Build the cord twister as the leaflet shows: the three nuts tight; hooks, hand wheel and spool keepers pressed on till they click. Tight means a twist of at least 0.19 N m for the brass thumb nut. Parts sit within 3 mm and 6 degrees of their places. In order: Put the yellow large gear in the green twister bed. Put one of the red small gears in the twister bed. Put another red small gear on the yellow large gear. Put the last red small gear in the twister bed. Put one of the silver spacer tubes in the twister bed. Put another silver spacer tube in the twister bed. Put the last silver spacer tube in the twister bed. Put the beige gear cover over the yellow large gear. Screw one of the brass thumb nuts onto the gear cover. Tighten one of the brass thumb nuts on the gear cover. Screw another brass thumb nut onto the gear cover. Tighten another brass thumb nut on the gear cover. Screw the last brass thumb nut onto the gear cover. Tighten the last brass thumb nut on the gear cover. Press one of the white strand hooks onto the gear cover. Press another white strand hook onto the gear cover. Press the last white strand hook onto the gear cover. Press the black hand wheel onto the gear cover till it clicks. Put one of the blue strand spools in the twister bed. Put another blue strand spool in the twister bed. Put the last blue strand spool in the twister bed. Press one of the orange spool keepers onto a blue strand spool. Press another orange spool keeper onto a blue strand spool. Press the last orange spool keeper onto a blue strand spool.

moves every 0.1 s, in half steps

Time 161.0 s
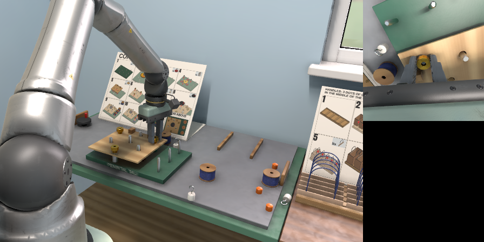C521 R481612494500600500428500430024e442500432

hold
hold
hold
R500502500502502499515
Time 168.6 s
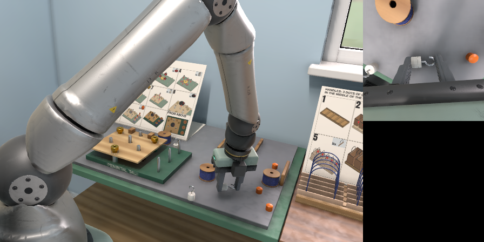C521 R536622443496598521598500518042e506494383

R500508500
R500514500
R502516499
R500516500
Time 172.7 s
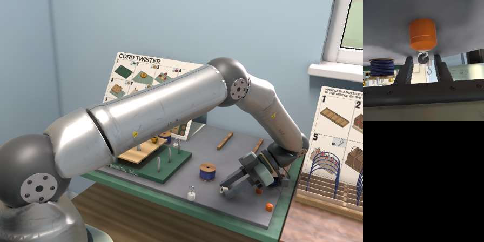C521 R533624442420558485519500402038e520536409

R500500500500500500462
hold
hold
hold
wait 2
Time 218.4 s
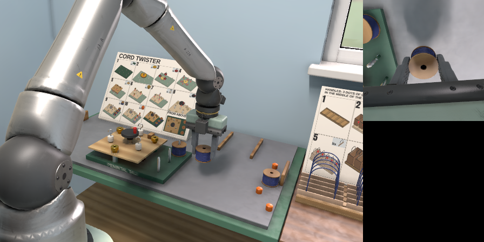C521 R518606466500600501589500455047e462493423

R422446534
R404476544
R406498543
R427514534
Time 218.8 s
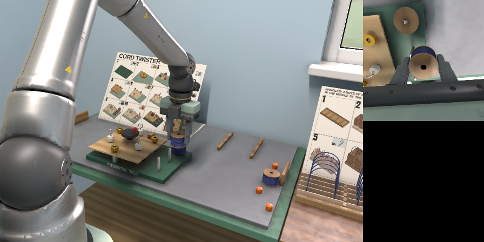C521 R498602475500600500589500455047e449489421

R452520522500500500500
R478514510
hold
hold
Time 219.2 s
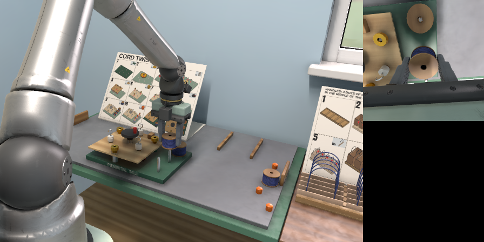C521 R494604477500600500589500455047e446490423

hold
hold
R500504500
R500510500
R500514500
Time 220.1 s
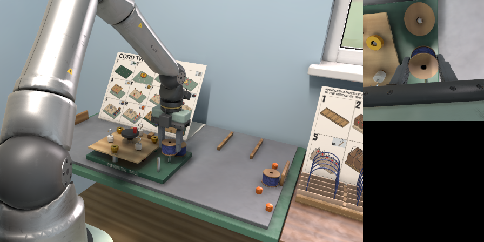C521 R494611477500600500589500455047e448493426

R500542500
R500534500
R500524500
hold
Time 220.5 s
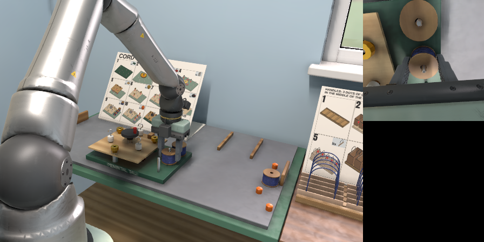C521 R494618477500600500589500455047e449497429

hold
R500500500
hold
R500500500498500501514
R500500500498500501510
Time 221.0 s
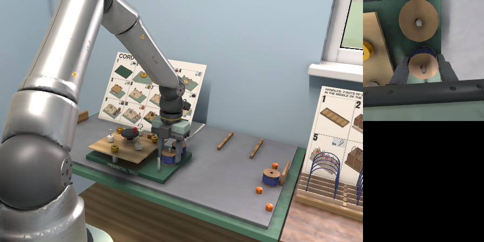C521 R494619477500600499589500455061e450497429

hold
hold
R500496500e493500500
R500478500e487492492
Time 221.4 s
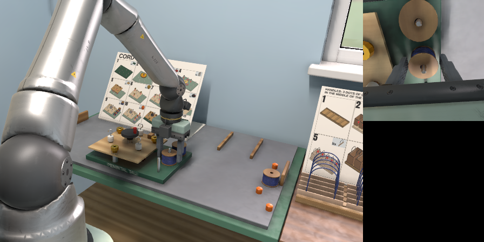C521 R494618477500600499589500455057e449497429

R502456499
R518434495500504500500
R542428491500510500500
R571454484500518500500
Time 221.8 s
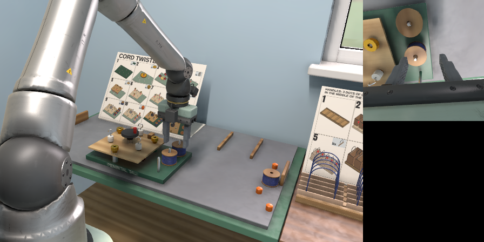C521 R500604475500600500587500450057e449492424

R597486477500526500510
R606500476500528500500
R608500475500528500500
R608500475500528500500e553530515
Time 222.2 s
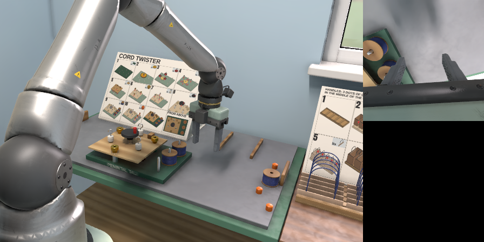C521 R524603470500600499574500433067e460495426

R607500473500528500500
R605500474502528499500
R606500476502528499500
R606500476500528500500
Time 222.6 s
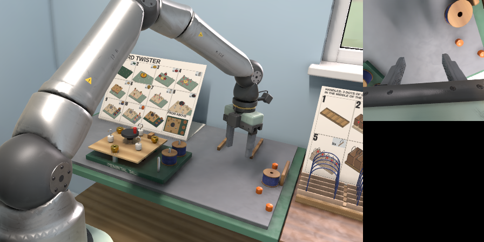C521 R548603464500600500557500418067e474503428

R606504476500528500500
R602516476501526497500
R590528477501522497500e562558503
R558538486500514500500
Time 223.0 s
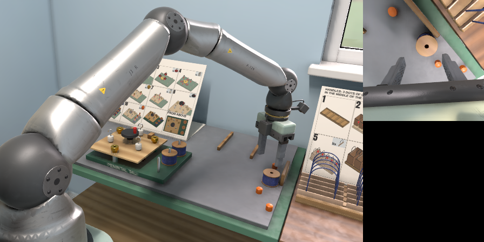C521 R569608459500600499541500409067e489515428

R526540495500506500500
R504524499502502499500
R502508499
hold
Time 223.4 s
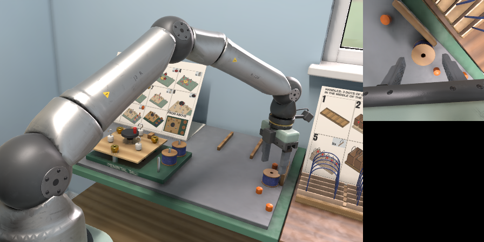C521 R571612459500600500540500408067e493519429

hold
R498516501
R498532501
R500540500
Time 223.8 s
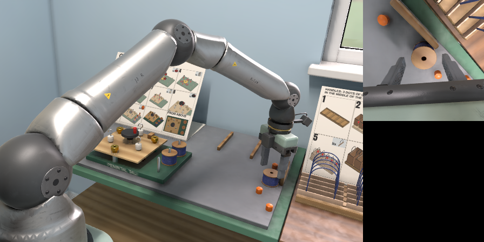C521 R571617459500600500540500408067e493521429

R500538500
R498532501
R498522501
R500512500
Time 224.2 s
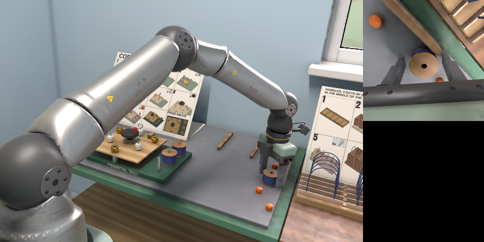C521 R571623459500600500540500408067e495524430

hold
hold
R500498500500500500460
R500500500500500500460
R500500500500500500460
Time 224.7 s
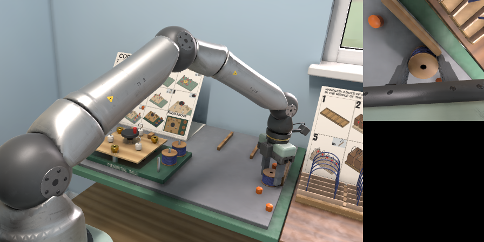C521 R571623459500600500540500408049e495525430

R500500500500500500490
R500500500500500500490
R500500500500500500490
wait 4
R500480500
R497454499
R486426500
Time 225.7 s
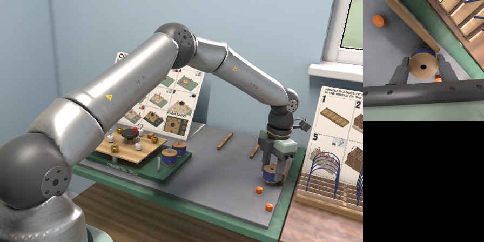C521 R570618459500600500540500408049e494522429

R468412502e456442495
R437422503
R410444504
R394470503
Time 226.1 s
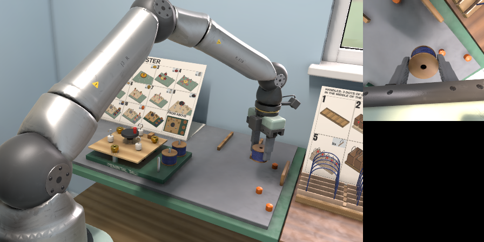C521 R557602460500600501540500408049e480507428

R385490504
R385500504
R385500504
R383500505e421464485
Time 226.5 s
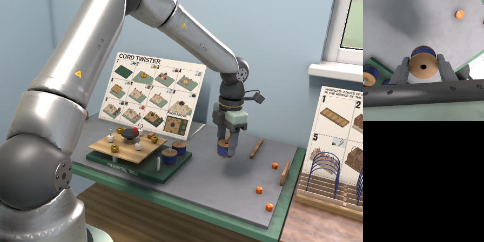C521 R532601460500600501540500408049e463495425

R383500505e421468482
R383500505e428468478
R387500502
R386504505
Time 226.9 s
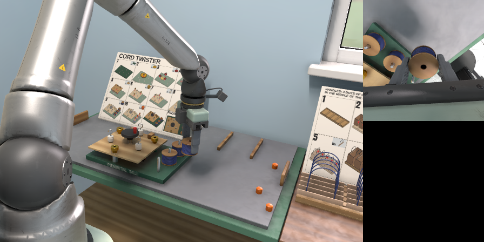C521 R505601461500600500540500408049e446488419

R392508504
R418514503
R449518502
R475512502
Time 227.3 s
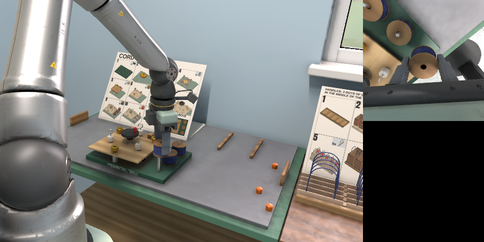C521 R487604462500600500540500408049e437485416

hold
hold
R500500500
hold
R502506499
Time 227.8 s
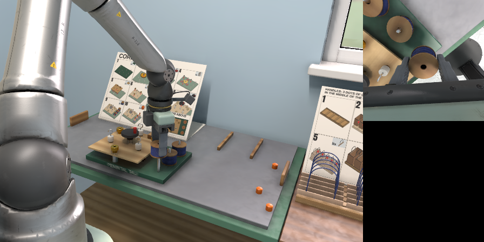C521 R486604462500600500540500408049e437485416

R501512497
R501514497
R500514500500502500500
R501524502
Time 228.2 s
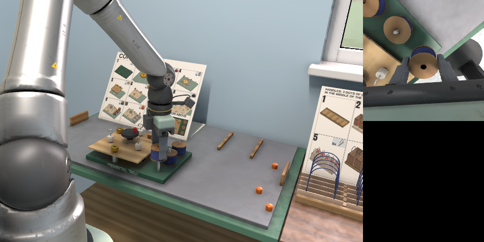C521 R486607461500600500539500408049e437486417

R500534500500500500500
R500540500
R500540500
R500534500
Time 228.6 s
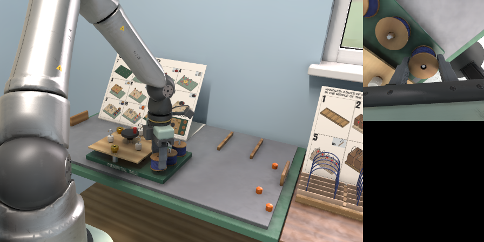C521 R486616461500600500539500408049e439490422

R500524500e501514516
hold
R500502500
hold
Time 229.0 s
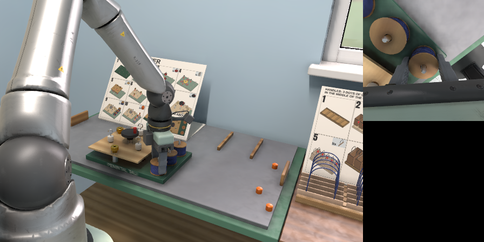C521 R486619461500600500539500408049e440492424

hold
R500502500500500500514
R500502500500500500509
R500500500
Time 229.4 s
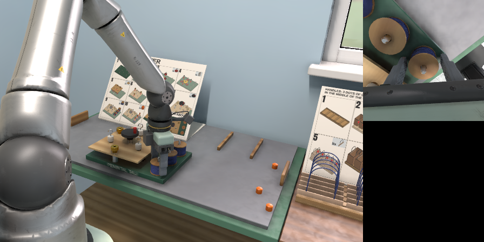C521 R486619461500600500539500408058e440492425

hold
R500486500
R500464500
R509442499500498500500
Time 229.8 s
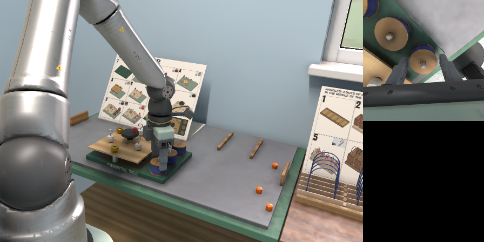C521 R486613461500600500540500408058e439490422

R526426495500492500500
R554436488500484500500
R587470479498478501500
R604496477498472501500
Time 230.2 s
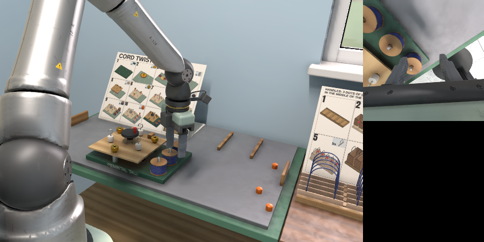C521 R501603458500600500552500415058e444485417

R609502476500470500500e565516515
R608500475500470500478
R607500478500470500500
R608500475500470500500
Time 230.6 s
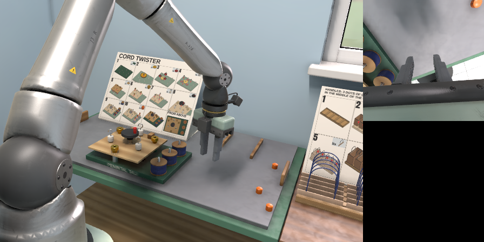C521 R526603453499600500571500429036e460489419

R608500475502470499500
R608500475502472499500
R609502476499472498500
R597520480499474498500e568542506
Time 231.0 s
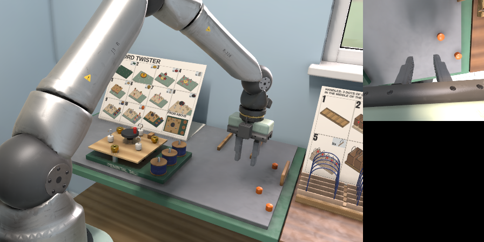C521 R550604448500600499585500447036e477495419

R579548482502478499500e564550510
R553562489502484499500
R526558495
R504538499
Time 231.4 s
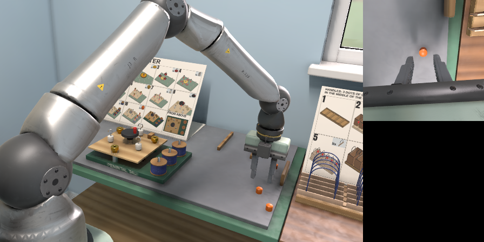C521 R559616446500600500589500455036e489505421

R500516500
hold
hold
R498522501
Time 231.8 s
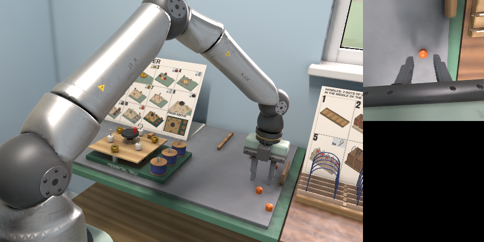C521 R559617446500600500589500455036e489506422

R498542501
R498542501
R498530501
R500516500
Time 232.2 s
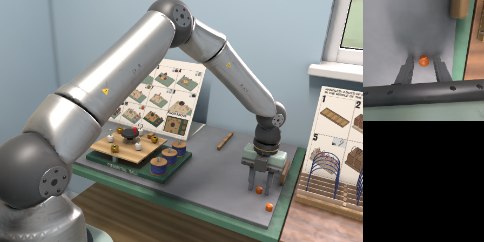C521 R559626446500600500589500455036e492510423

hold
hold
R500500500500500500464
hold
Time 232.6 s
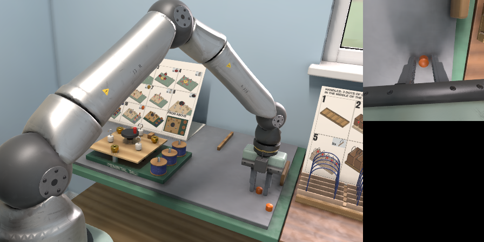C521 R559626446500600500589500455016e492511423

hold
hold
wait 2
R500478500
R497454502
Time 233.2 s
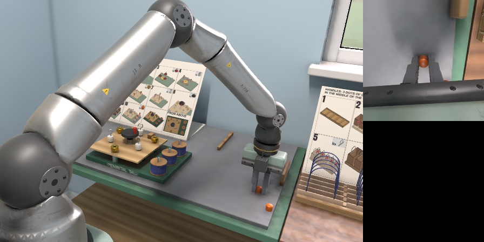C521 R559624446500600500589500455017e491510423

R486428507
R471412514
R443420526
R416446540e429456501
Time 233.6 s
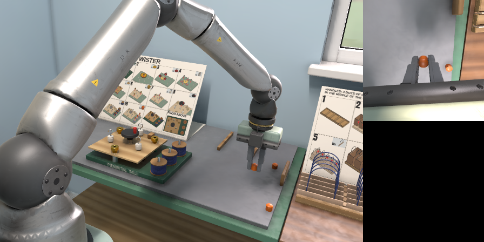C521 R552607449500600500589500455017e482499420

R404472546e426468508
R396492549
R396500549
R395500552
